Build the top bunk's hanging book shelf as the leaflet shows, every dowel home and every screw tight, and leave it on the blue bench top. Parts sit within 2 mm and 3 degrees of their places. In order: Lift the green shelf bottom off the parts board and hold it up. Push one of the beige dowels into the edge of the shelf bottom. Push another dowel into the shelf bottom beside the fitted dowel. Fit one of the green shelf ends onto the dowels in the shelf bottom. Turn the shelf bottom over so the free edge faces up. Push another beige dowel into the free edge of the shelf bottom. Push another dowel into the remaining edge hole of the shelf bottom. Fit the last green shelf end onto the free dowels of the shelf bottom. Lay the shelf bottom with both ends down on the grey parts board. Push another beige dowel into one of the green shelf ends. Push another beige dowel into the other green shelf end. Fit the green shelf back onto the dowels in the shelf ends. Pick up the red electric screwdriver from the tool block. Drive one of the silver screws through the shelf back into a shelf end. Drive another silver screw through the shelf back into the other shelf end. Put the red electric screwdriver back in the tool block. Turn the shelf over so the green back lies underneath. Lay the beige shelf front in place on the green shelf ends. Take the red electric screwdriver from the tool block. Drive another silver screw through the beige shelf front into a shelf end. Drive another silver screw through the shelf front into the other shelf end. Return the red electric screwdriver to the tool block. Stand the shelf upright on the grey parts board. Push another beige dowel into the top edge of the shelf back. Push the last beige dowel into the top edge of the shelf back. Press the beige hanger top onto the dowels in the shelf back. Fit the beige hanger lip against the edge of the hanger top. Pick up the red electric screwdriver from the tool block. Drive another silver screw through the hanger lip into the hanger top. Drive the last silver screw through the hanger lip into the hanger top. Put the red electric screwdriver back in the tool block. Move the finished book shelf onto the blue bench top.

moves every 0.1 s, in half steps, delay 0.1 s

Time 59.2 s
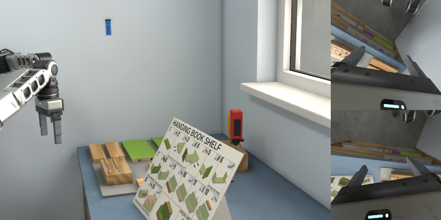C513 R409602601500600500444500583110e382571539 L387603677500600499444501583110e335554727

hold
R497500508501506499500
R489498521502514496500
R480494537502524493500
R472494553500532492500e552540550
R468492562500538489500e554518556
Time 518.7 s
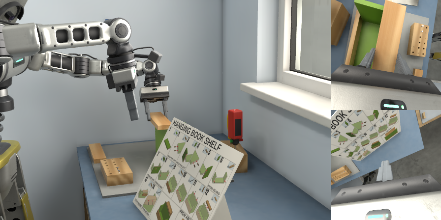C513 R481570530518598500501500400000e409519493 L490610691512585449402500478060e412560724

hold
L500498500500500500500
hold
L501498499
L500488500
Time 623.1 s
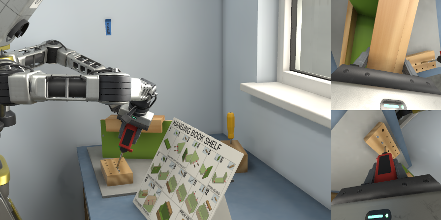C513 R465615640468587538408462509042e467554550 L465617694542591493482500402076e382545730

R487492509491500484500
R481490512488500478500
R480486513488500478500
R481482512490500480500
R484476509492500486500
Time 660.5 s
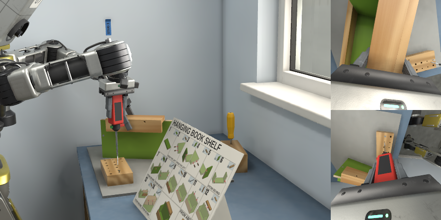C513 R456593639490599514417499444042e466535560 L465617694542591493482500402076e382545730

hold
hold
hold
hold
hold
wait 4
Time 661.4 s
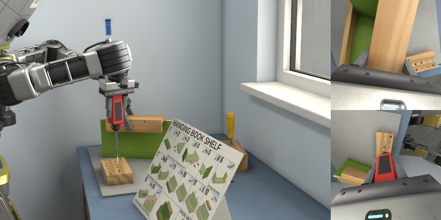C513 R456593639490599514417499444042e466535560 L465617694542591493483500402076e382545730

hold
hold
hold
hold
hold
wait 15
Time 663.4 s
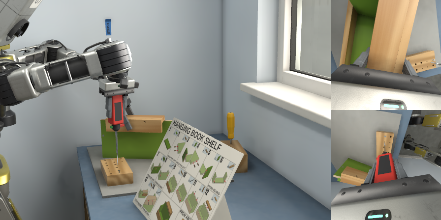C513 R456593639490599514417499444042e466535560 L465617694542591493483500402076e382545730

R499498501506492497500
R499498501512484492500
R500498500520474487500
R499496501526464484500
R497496503532456482500
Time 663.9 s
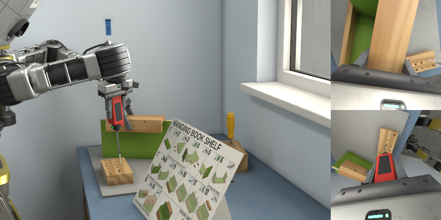C513 R456593640495596526430515431042e466537554 L465617694542591493483500402076e382545730

R497494503536450477500
R496494501538450473500
R496494501538452470500e486526437
R496494501537454466500
R497494500536456462500
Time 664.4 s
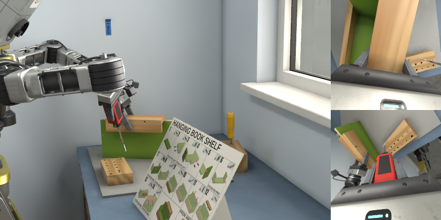C513 R455592640500583556475554420042e463545538 L465617694542591493483500402076e382545730

R497492500536458459500
R497492500534460458500
R494492500533462453500
R496492498533466450500
R496490498532470449500
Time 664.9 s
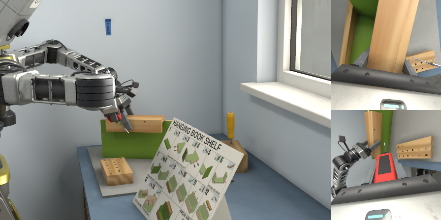C513 R454591640506559580530576442042e456553525 L465617694542591493483500402076e382545730

R496492498532472446500
R494494497532476443500
R495502494531478445500
R491516490523484457500
R489530488517490468500
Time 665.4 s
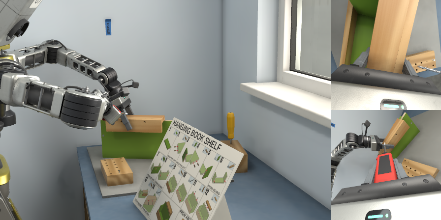C513 R452591639509532594574562472042e449562516 L465617694542590493483500402076e382545730

R488534487514492474500
R489538485512494478500
R488542484511496482500
R486546485508498485500
R486548485506498486500
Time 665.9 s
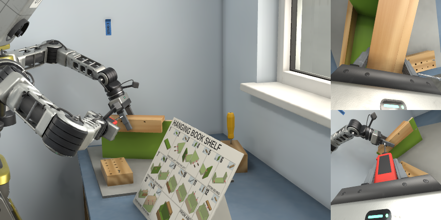C513 R449602635509520598586548482042e439577511 L465617694542590493483500402076e382545730

R489542494505498487500
R495532507505500490500
R498518515503500494500
hold
hold
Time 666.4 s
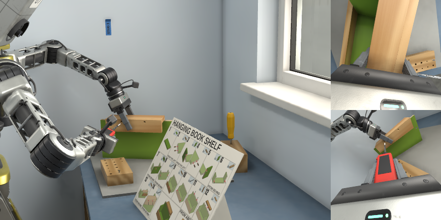C513 R448610636510516598589542484042e433587512 L465617694542590493483500402076e382545730

hold
hold
hold
hold
R500498500501500499500
hold
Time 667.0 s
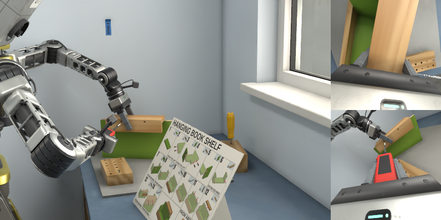C513 R448610636510516598589542484042e433587512 L465617694542591493483500402076e382545730

hold
hold
hold
hold
hold
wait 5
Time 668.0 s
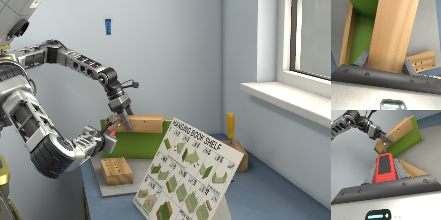C513 R448610636510516598590542484042e433587512 L465617694542591493483500402076e382545730

hold
hold
hold
hold
hold
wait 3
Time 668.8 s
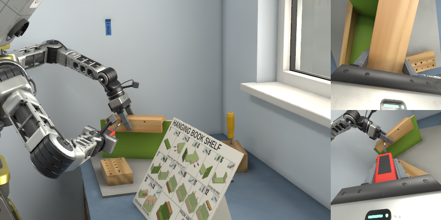C513 R448610636510516598590542484042e433587512 L466617694542591493483500402076e382545730

hold
hold
hold
hold
hold
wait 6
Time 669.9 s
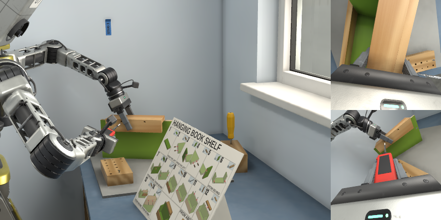C513 R448610636510516598590542484042e433587512 L465617694542591493483500402076e382545730

hold
hold
hold
hold
hold
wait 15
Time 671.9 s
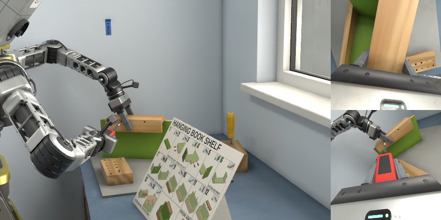C513 R448610636510516598590542484042e433587512 L466617694542591493483500402076e382545730

hold
hold
hold
hold
hold
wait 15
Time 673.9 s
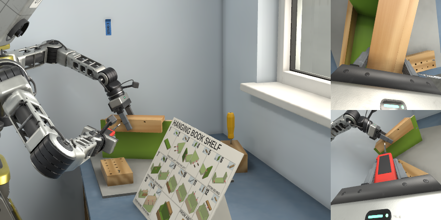C513 R448610636510516598590542484042e433587512 L466617694542591493483500402076e382545730

hold
hold
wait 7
R502498514
R503498527
R502498528501500501500
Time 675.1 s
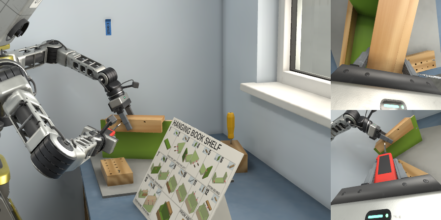C513 R448610638510516598590542484042e435588514 L466617694542591493483500402076e382545730

R502498520
R502498514
R502498511
R502498511
R502498514
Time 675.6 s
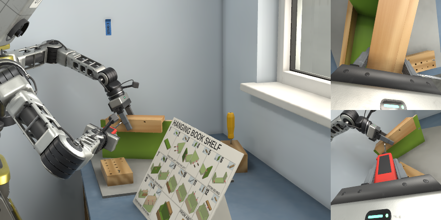C513 R449609643510516598589542484042e438589518 L466617694542591493483500402076e382545730

R503498519
R503500521
R502498517 L499500496
R501498510 L498500491499502501500
R501496504 L498502486
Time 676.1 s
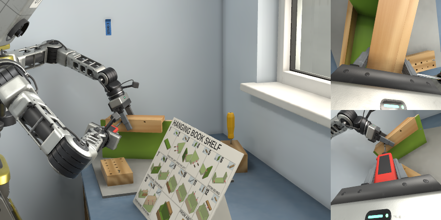C513 R449610647510516598589542484042e441591522 L465617694542591493483500402076e382545730

R500494506 L498502483497502500500
R500494508 L498502477496504501500
R501494510503498500500 L498502474
L497502473
R501496510503500500500
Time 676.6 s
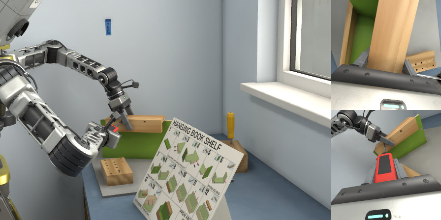C513 R449609647509516598589542485042e442590522 L465617694542591493482500402076e382545730

hold
R501494513
hold
hold
hold
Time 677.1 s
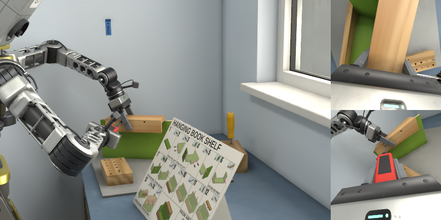C513 R449609647509516598589542485042e442590522 L465617694542591493482500402076e382545730

R502496511
L498502474
R501494513
R501494513
hold
